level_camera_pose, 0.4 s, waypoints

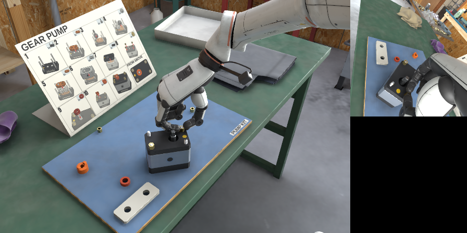R 12 608 668, 0 100 0, -97 0 -25, 0, tips 25 50 154, 26 79 156, 9 62 103, -14 57 92, -30 55 83. Base. Camera 708, 0 64 77, 100 0 0
R503652417500600500403500475000t500500500i500500500m500500500r500500500l500500500 B500500500

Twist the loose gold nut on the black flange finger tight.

Rt502517493i503483491m500499493r500501493l501501495
